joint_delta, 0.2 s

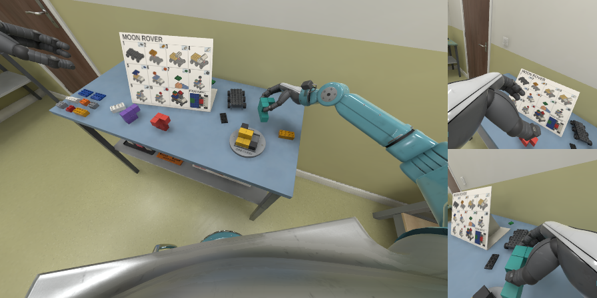R joints 46 55 -42 90 85 -36 38, 591 -247 132, 10 77 -64, 99 -14 -1, 50, tips 15 10 124, 21 75 125, 4 76 125. L joints 103 81 -77 121 74 -48 96, 527 274 372, 37 -72 -58, -89 -45 0, 69, tips 15 -5 124, 21 -88 125, 4 -89 126. Torso joints 304. Base. Camera 139 -11 526, 55 -8 -83, -15 -99 0

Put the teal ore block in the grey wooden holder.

R516484510468618431346485t501519498i500487498m500494499 L500500500500500500500501t500501500i500500500m500500500 B500500500
